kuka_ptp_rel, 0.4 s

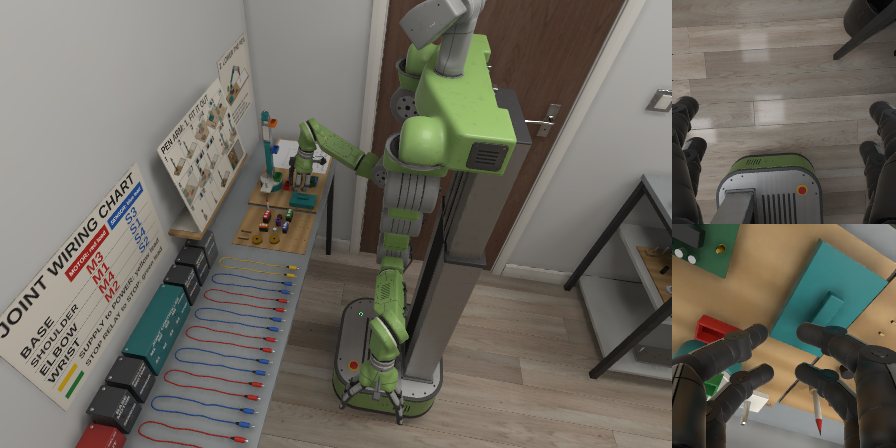R joints 18 -27 58 77 147 120 5, 462 -286 65, 22 6 -97, -46 88 -5, 21, tips 18 -19 146, 18 18 146, -18 17 146, -18 -17 146. L joints 90 -23 1 130 148 106 -128, 88 490 21, 3 34 -94, 100 -9 0, 126, tips 18 74 147, 18 -74 147, -18 -74 147, -18 74 147. Torso joints 710. Base. Camera 157 902 1082, 8 -70 -71, -99 -16 4

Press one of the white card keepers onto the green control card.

R: PTP_REL {A1 -12.72, A2 2.07, A3 3.14, A4 -5.61, A5 -3.18, A6 5.66, A7 -15.92}
R: GRIP(25.3)
